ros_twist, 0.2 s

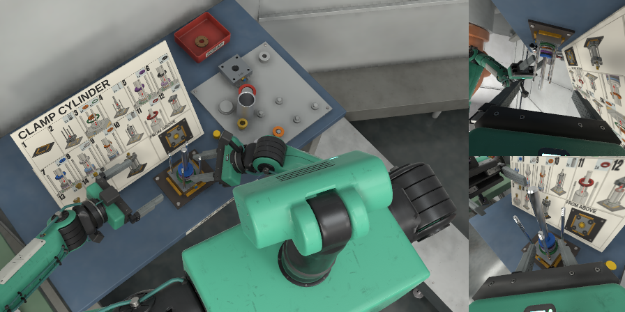R 465 -9 74, 45 69 -57, 84 -54 1, 47. L 464 134 138, 26 -94 -21, 96 26 0, 110. Base. Camera -90 230 1436, 36 -22 -91, -46 -89 4

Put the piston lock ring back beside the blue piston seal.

right_twist: {linear: {x: -0.056, y: -0.097, z: 0.018}, angular: {x: 0.00, y: 0.00, z: 0.00}}
right_gripper: {position: 0.047}
left_twist: {linear: {x: 0.000, y: 0.000, z: 0.000}, angular: {x: 0.00, y: 0.00, z: 0.00}}
left_gripper: {position: 0.110}
cmd_vel: {linear: {x: 0.000, y: 0.000}, angular: {z: 0.00}}
